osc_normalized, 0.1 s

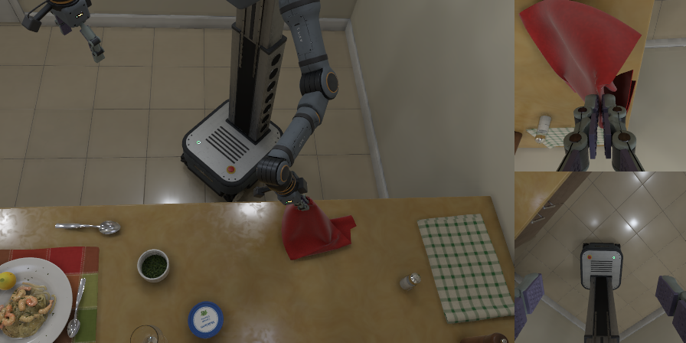R 607 27 502, 0 0 -100, 0 -100 0, 106. L 405 613 158, -32 38 -87, -74 -67 -1, 3. Camera 918 759 1295, -39 -24 -89, -66 75 8

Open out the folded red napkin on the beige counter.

[0.000, 0.000, 0.000, 0.000, 0.000, 0.000, -1.00, -0.001, -0.001, -0.003, 0.000, 0.000, 0.000, 1.00]
